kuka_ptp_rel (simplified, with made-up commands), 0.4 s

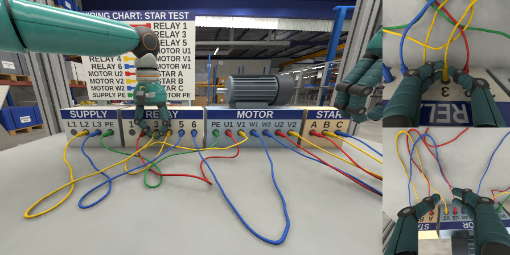R joints 83 92 -53 122 93 -84 -37, 441 -311 148, 23 0 -97, 1 100 0, 22, tips 0 -20 146, 12 19 147, -12 19 147. L joints 94 41 -65 74 81 -90 -41, 594 113 61, 9 0 -100, 4 100 0, 5, tips 0 10 145, 12 -11 146, -12 -13 146. Torso joints 451. Base. Head 0 15. Camera 198 0 183, 97 0 -25, 0 -100 0

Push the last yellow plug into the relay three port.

R: GRIP(22.3)
L: PTP_REL {A1 0.40, A2 -0.93, A3 -0.01, A4 -2.42, A5 -0.09, A6 0.11, A7 -1.41}
L: GRIP(0.0)
